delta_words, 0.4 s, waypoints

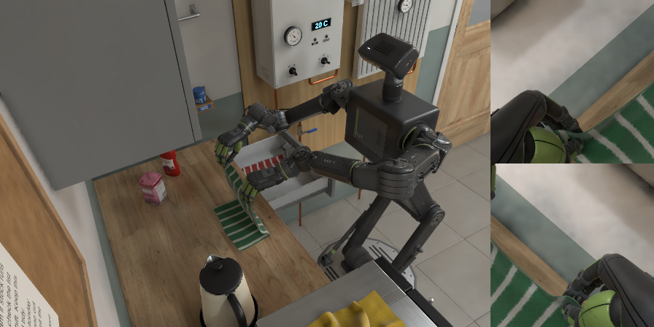R -152 872 1098, -36 88 -31, -67 -47 -57, 0, tips 16 44 122, 21 58 126, 4 57 125, -13 52 122, -27 54 110. L -68 874 912, -46 88 -11, 86 47 19, 0, tips 17 -46 122, 22 -58 126, 4 -54 124, -13 -50 122, -28 -53 109. Base. Camera 2002, -6 62 78, 100 9 0

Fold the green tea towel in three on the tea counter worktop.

R left 19 down 30 near 9 tipnear 1 tipleft 1t502519490i499483493m500493497r500500500l500500500 L left 18 down 30 near 8 tipleft 2t501482491i498517493m500504498l500500500 B500500500
